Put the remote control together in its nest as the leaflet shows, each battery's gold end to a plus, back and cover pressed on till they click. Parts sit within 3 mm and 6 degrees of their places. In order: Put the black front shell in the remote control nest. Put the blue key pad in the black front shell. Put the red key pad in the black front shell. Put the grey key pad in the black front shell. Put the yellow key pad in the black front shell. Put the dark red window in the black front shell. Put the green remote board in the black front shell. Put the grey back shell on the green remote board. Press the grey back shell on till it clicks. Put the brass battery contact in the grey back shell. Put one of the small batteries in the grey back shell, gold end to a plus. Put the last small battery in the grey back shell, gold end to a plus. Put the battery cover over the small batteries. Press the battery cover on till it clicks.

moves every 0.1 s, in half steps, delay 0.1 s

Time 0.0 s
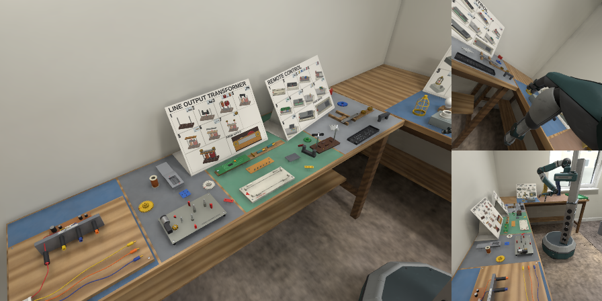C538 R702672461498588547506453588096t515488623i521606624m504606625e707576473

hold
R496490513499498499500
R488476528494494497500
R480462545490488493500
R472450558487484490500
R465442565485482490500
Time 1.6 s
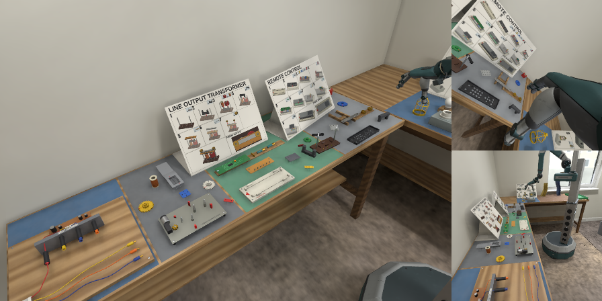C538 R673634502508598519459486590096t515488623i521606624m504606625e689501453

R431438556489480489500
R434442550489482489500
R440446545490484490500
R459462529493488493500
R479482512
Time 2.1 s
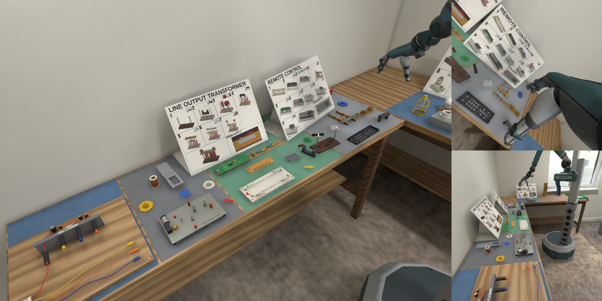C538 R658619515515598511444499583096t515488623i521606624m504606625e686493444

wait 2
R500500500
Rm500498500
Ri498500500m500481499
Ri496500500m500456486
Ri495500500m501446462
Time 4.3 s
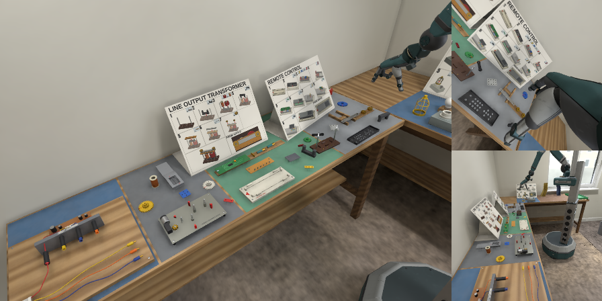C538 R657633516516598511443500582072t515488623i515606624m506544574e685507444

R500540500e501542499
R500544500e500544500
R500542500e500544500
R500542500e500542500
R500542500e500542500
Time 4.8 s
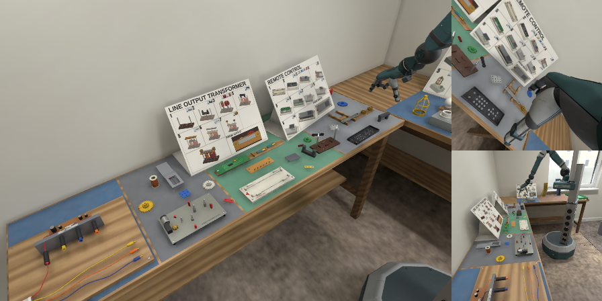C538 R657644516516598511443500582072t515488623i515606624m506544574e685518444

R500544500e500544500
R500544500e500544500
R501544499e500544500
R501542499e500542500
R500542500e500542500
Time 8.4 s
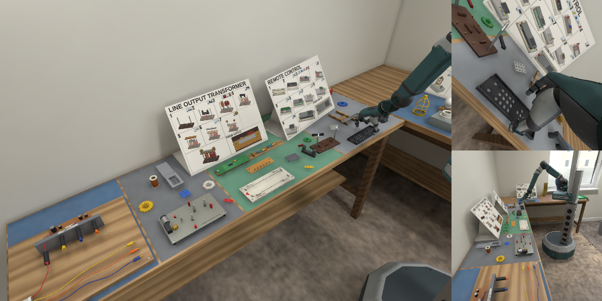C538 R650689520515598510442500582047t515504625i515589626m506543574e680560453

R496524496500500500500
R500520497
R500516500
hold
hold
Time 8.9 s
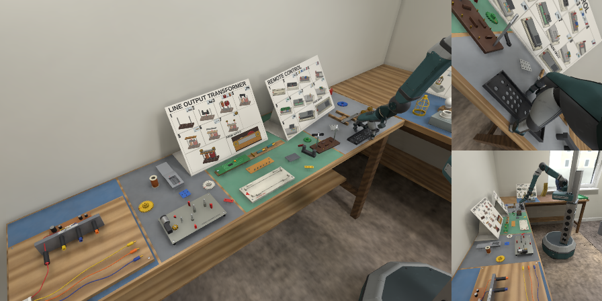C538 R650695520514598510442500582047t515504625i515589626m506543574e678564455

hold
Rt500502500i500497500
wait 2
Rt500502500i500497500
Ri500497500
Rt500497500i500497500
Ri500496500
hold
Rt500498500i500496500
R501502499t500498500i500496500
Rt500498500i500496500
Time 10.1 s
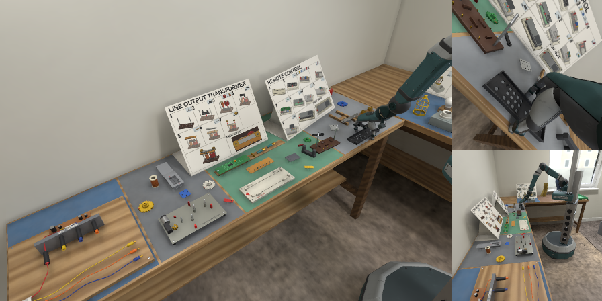C538 R650694519514598510442500582045t515503625i515582626m506543574e678564455

Rt500498500i500495500
Rt500497500
Ri500495500
R500496500t500498500i501494500
R501484501t500498500i501494500
R500470503i500494500
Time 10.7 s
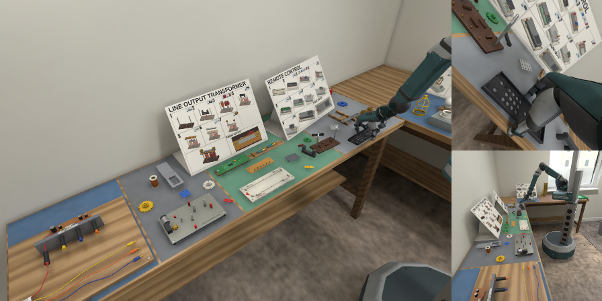C538 R650694519514598510442500582046t515499625i515576626m506543574e678564455

R500458503t500498500i500494500
R494450497500498500500i500494500
R486446486500496500500t500498500i500493500
R475452466500492500500i500493500
R462464447500488500500t500499500i500493500
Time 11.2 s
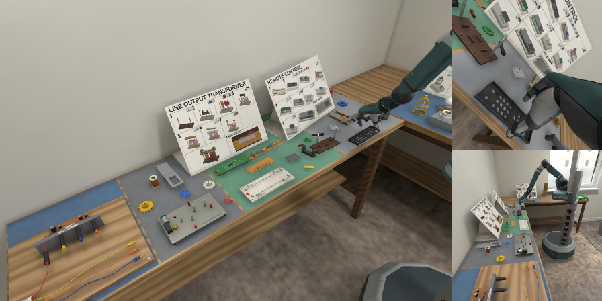C538 R648682518514598511441500580044t515496625i515566626m506543574e680556450

R453478429500486500500t500499500i500493500
R446488416497482500500t500499500i501493500
R445494406497480500500t500499500i501493500
R446496402500478500500t500499499i501493499
R453496398500478500500t500501500i500496499
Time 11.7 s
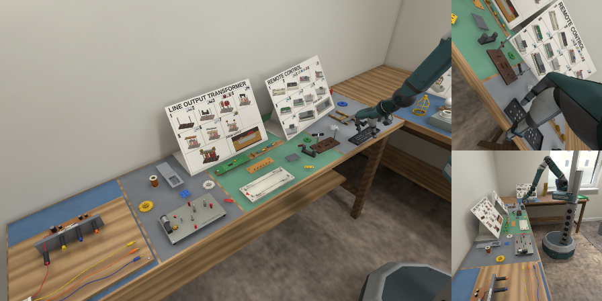C538 R634678495512598513428500569040t515494625i516554626m506543574e674547437

R459496392500478500500t500506501i501494498m500500499
R465498386499478501500t500505500i500498500m500501500
R469498385499478501500
R475496385499476499500m500500501
R480498385499476499500t500503500
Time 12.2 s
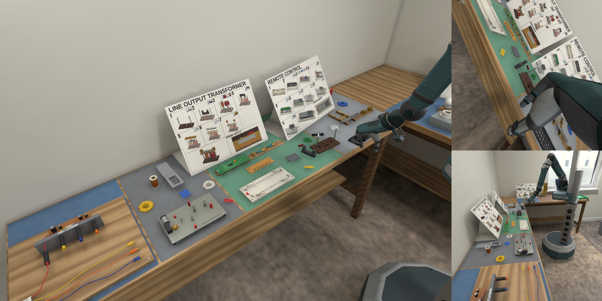C538 R627677470510598515416500555033t515499625i517551626m506544574e671543428

R487500390499478501500t500504500
R494500400499480501500
R497500425497484500500t500504500
R496500462t500504500
R496500487t500505500
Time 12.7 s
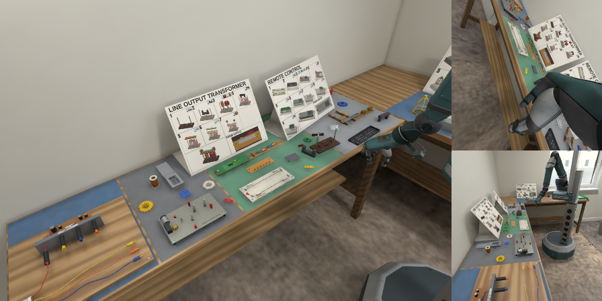C538 R625676447507598516408500540028t515504625i517551625m506544575e668539417

Rt500506500
R499500499500500500500t500507500
Rt500509500
Rt500509500
Rt500509500
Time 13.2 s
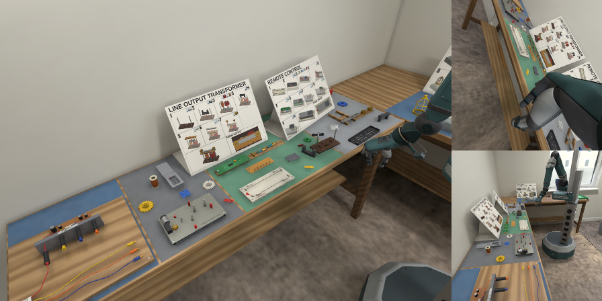C538 R624677447507598516408500539018t515515625i517551625m506544575e668539417

Rt500509500
Rt500508500
Rt500508500
Rt500508500
Rt499508500
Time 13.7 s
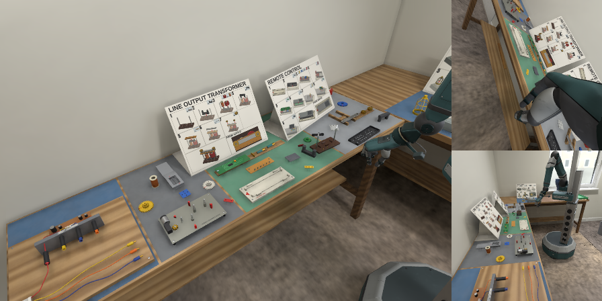C538 R624677447507598516408500539005t516527625i517551625m506544575e668539417

Rt500507499i500501500
R507498513500504500500t500493499i499518500
R517496534500510500500t500479500i498529501
R528496557500516500500t500474500i499531500
R540498573500522500500i500522499
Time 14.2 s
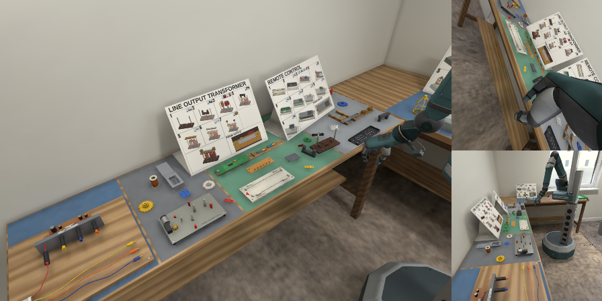C538 R626676451508598516410500544023t515520625i515572627m506544575e669539418

R550498585501526499500i500510499
R554498595501528499500
R550498602501526499500
R543502607501524499500
R533504611503522500500
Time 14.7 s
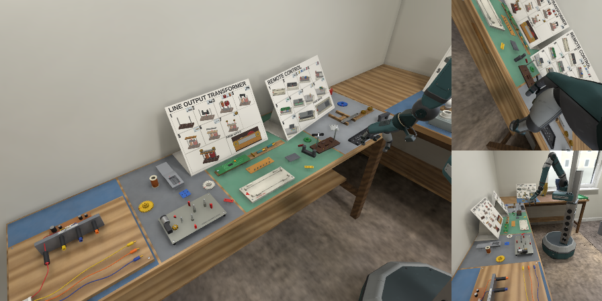C538 R638676473512598513422501563044t515506624i515587626m506544575e675540426

R527504613503520500500
R527506613501518499500
R530506611501518499500
R533508605501516499500
R537508598501516499500
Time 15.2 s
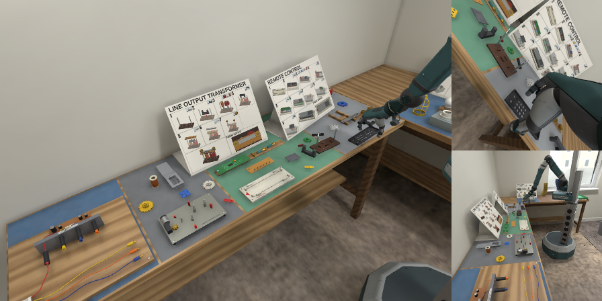C538 R644677501514598511434501575044t515506624i515587626m506544575e678546438

R536514585501514499500
R532524573503510500500
R521536547503506500500
R507544518
R501536501
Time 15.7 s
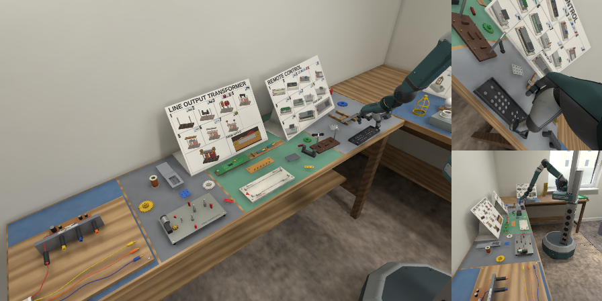C538 R651684519516598511441501581044t515506624i515587626m506544575e681555449

R499518499
hold
hold
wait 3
R499512499
R499522499
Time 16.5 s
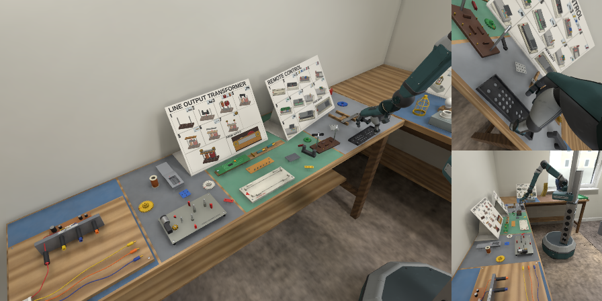C538 R651687519515598511441500581044t515506624i515587626m506544575e680558452

R499526499
R499522499
R499522499
R499518499
R499510501
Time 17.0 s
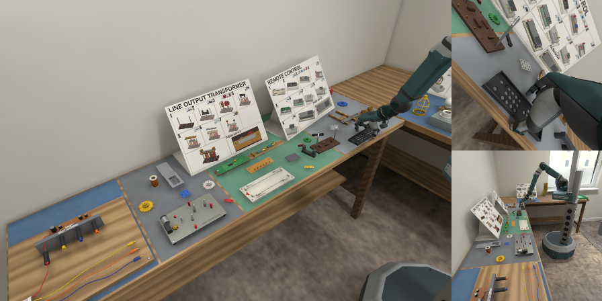C538 R651694518515598511441500581044t515506624i515587626m506544575e678562454

hold
hold
hold
Rt500496500i500505500
hold
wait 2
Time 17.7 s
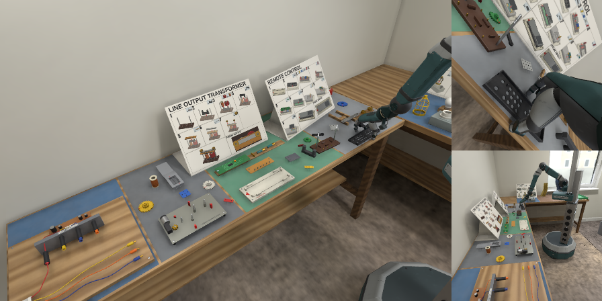C538 R650694519515598511441500581048t515504624i515590626m506544575e678563455

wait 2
Rt500505500i500496500
hold
Rt500505500i500496500
Rt500505500i500496500
Rt500505500i500496500
Rt500504500i500496500
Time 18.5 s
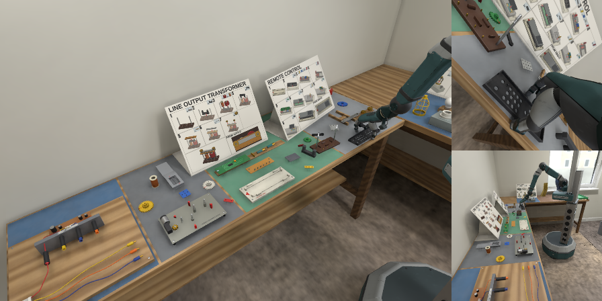C538 R650694519515598511441500581042t515509624i515586626m506544575e678563455

Rt500504500i500496500
Rt500503500i500496500
Rt500503500i500496500
Rt500503500i500495500
R500500500500500500500t500504500i500495500
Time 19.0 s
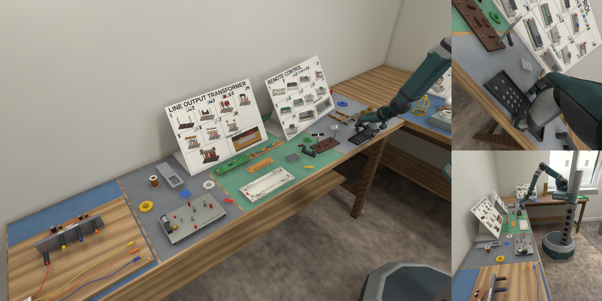C538 R650694519515598511441500581033t515514624i515580626m506544575e678563455

Rt500502500i500498500
Rt500506499i500494499m500500498
Rt501510499i501490499m500500497
Rt501510499m500500497
Rt501512499i501489499m500500497
Ri501489498m500500497
Rm500500497
Rm500500497
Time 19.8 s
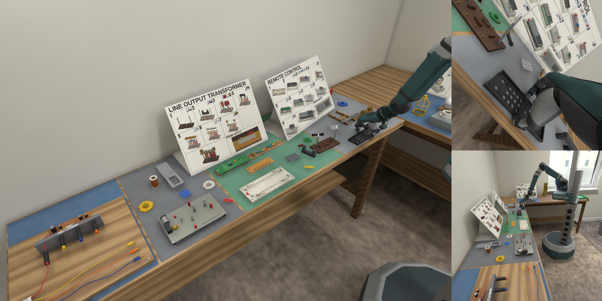C538 R650694519515598511441500581030t515516624i515578626m506544570e678564455

hold
Rm500500497
R501498499
R501494499m500500497
R500488500
R500480500
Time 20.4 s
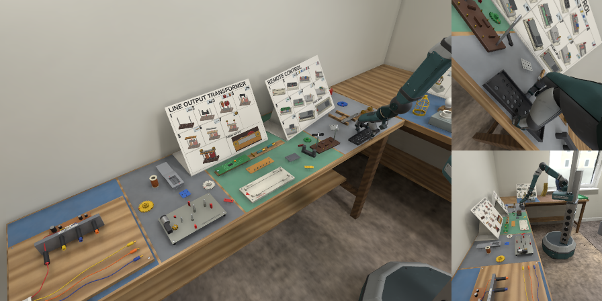C538 R650694518515598511441500581030t515516624i515578625m506544564e678563455

R500470500m500501499
R501460501
R496456496
R486452489500496500500
R472454474500492500500
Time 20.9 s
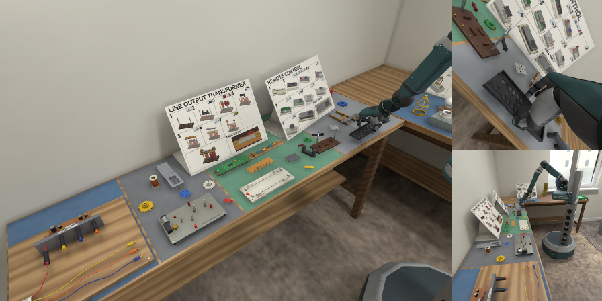C538 R650685518515598511440500580031t515516624i515577625m506545563e680556449

R458464457500488500500
R446476444500486500500
R439488434500482500500
R436494426499480499500
R435494419499480499500
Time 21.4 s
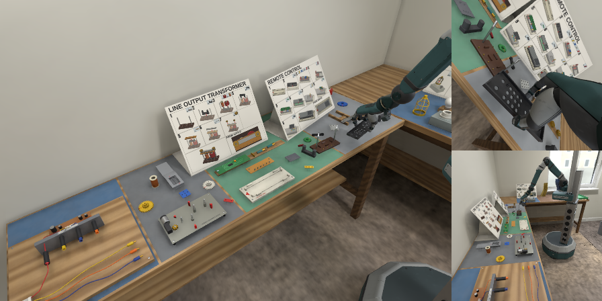C538 R639678507514598513432500573031t515516624i515577625m506545563e676550442

R435492413499478501500
R436494406499478501500
R439492403499478501500
R443490399499476501500
R449490399500476500500
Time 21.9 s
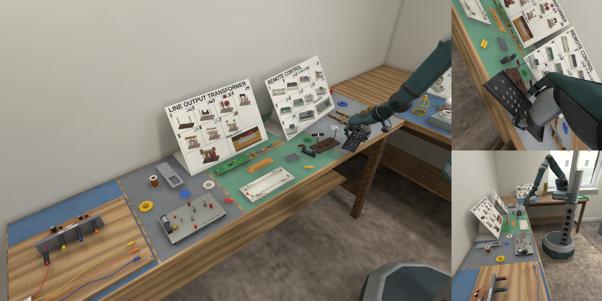C538 R623676485511598515419500559031t515516624i515577625m506545563e670546432

R455490396500476500500
R459490395499476501500
R465490392497476500500
R470490392497476500500
R474492391499474501500
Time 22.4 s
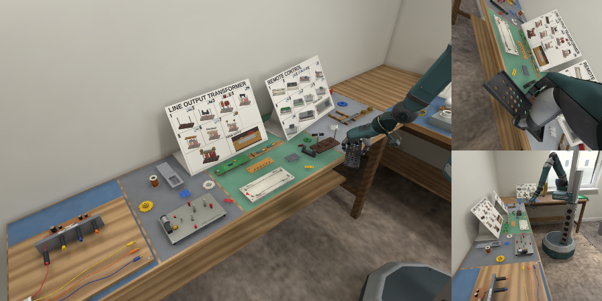C538 R613673460508598517408500540031t515516624i515577625m506545563e666541420

R482492389499474501500
R487490390499474501500
R493490395497476500500
R497490405499478499500
R501494429499484499500
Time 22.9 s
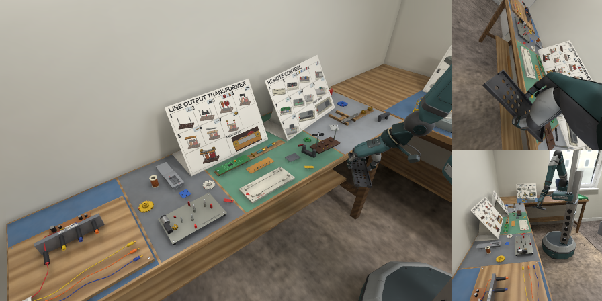C538 R609671433504598519402500519031t515516624i515577625m506545563e666537408

R499496462499492501500
hold
hold
hold
hold
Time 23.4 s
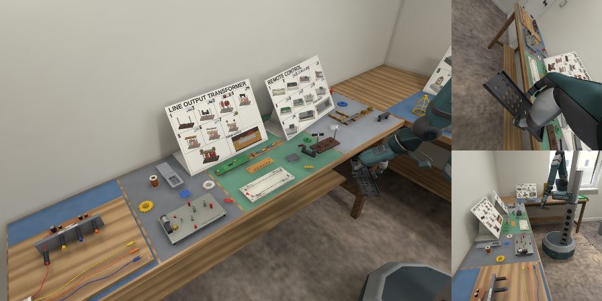C538 R608670424502598518401500512031t515516624i515577625m506545563e667536404

hold
B500500494
B500500484
B500500471
R501500501 B500500459
R501500501 B500500449
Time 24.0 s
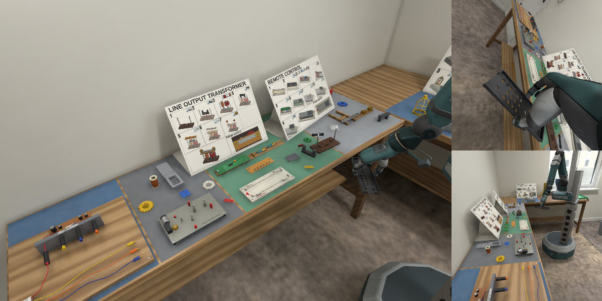C538 R611670429503598518401500517031t515516624i515577625m506545563e669536406

R501500501 B500500440
B500500432
R501500501 B500500425
B500500421
B500500419
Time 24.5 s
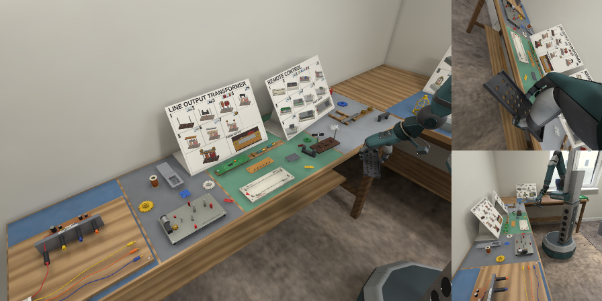C538 R625670447507598517407500537031t515516624i515577625m506545563e676536412

B500500418
R503500500500500500500 B500500419
B500500422
R500498500 B500500427
B500500433
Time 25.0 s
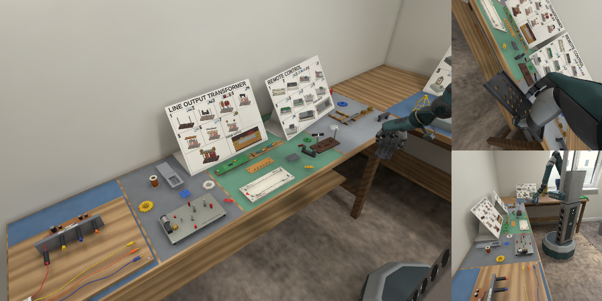C538 R649670467512598514422500562031t515516624i515577625m506545563e688536419

B500500441
B500500451
R500500500 B500500462
B500500473
R499500499 B500500485
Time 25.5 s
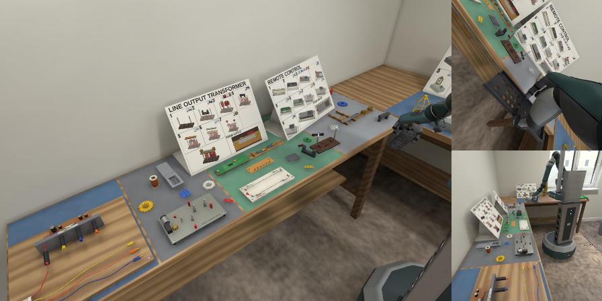C538 R668670476514598512436500577031t515516624i515577625m506545563e697536421

B499500495
B494500499
B487500497
B479500494
B472500491
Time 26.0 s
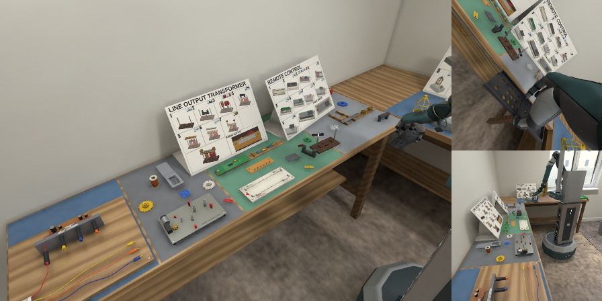C538 R670670476514598511438500579031t515516624i515577625m506545563e697536420

Rt500512498i501489499 B465500489
B459501487
B453501485
B447501484
B441501483
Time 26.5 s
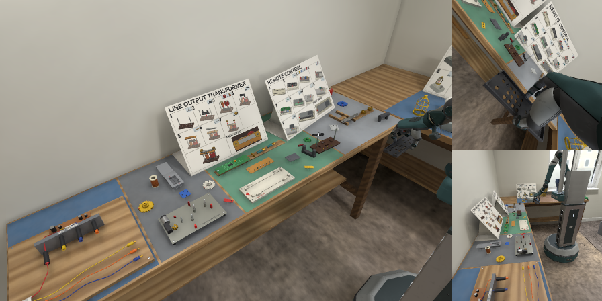C538 R660670465515598511442500581030t515516624i515578625m506545563e685536408

B437501481
B434501480
B430501479
B427502477
B425502476
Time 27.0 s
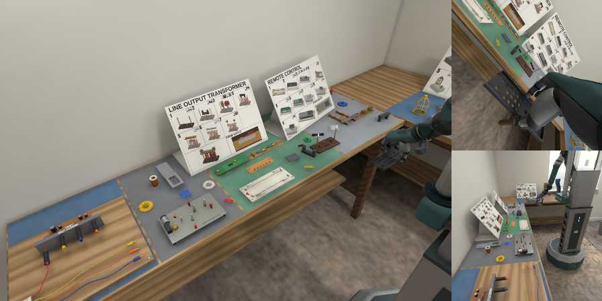C538 R641670447515598510447500585030t515516624i515578625m506545563e662536388

B424502477
B424501478
B424502477
B425502477
B427502478
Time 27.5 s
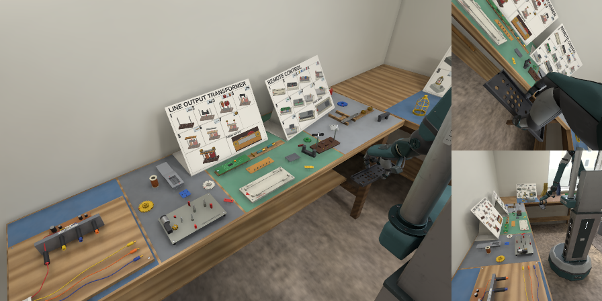C538 R617670427516598508455500589030t515516624i515578625m506545563e633536367

B429501480
B432501480
B435501480
B440501480
B445501482
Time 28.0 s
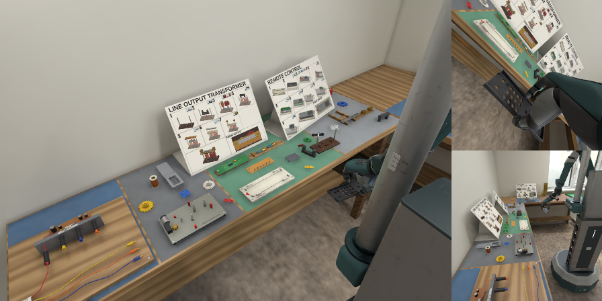C538 R591670409517598507462500593030t515516624i515578625m506545563e599536346

B451501485
B456501487
B462501489
B469501491
B476500494
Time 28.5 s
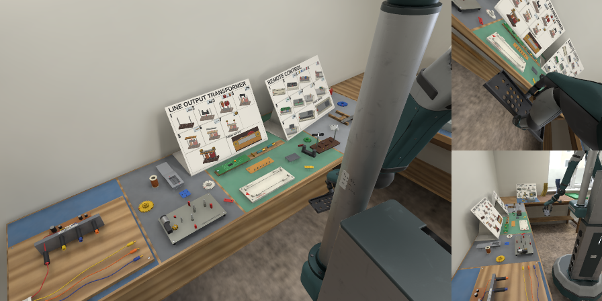C538 R575670399517598506467500595030t515516624i515578625m506545563e582536337

B484500496
B491500497
hold
hold
hold
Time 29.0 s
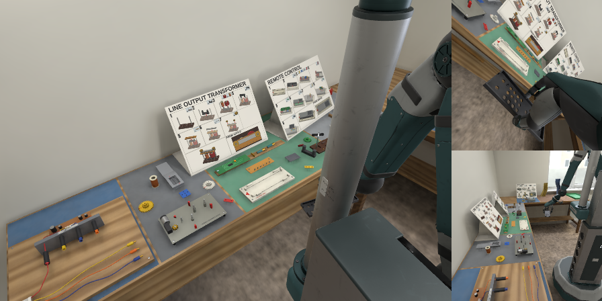C538 R571670397517598506468500595030t515516624i515578625m506545563e578536335

hold
R486504522500496500500 B500500500
R471508548500494500500
R458510569500490500500
R450510577500488500500
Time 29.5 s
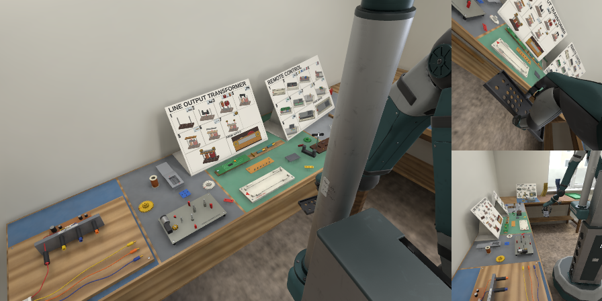C538 R568671402517598506466500594030t515516624i515578625m506545563e577538338

R442510581500488500500
R437512584501488499500
R434512584501488499500
R431512581501488499500
R427514577501488499500
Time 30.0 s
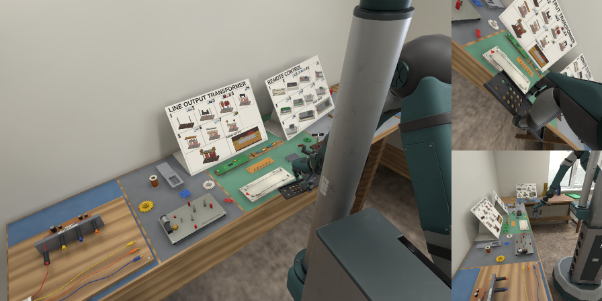C538 R553674425518598508455501590030t515516624i515578625m506545563e569549352

R423516573503488500500
R424518566503488500500
R430522557500490500500
R443530545500492500500
R454538531501494501500
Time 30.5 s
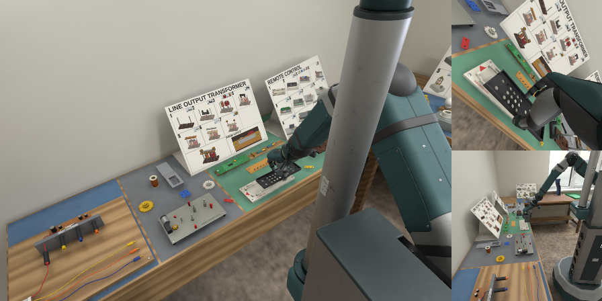C538 R536679442518598509447501585030t515517624i515578625m506545563e562559360

R472542514503496500500
R484540501
R493526496
hold
hold
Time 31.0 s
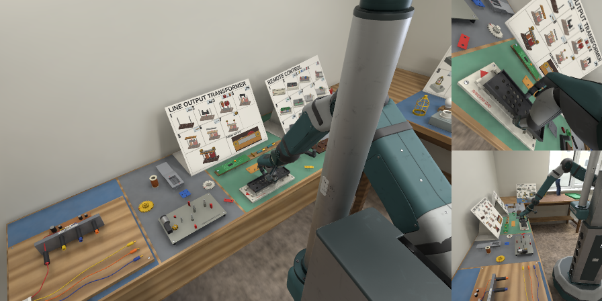C538 R529688446517598510444501583030t515517624i515578625m506545563e558568365

R500498500500500500500
R500500500
hold
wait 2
R497500497501500501500
R492502494
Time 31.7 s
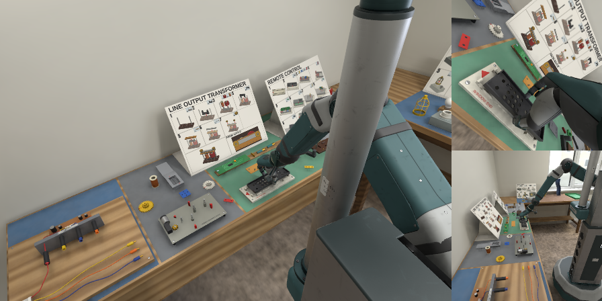C538 R529688445517598511444501583030t515517624i515578625m506545563e558568365

R492502494
R496504496
R500504497
R500506497
R501506499
